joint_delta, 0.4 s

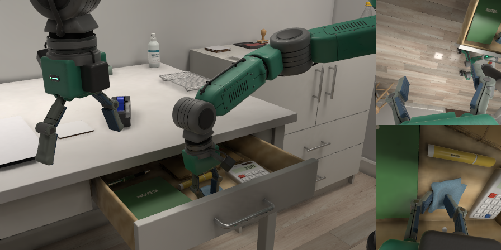R joints 78 -19 73 55 -90 -83 101, 436 132 17, -8 -17 -98, -41 -89 19, 26. L joints 155 14 -21 105 -4 -47 -22, 443 497 288, 0 0 -100, 0 -100 0, 116. Torso joints 242. Base. Camera 37 858 524, 50 -79 -37, -85 -53 0

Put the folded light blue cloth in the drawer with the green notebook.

R538533514575506519536511 B500500500
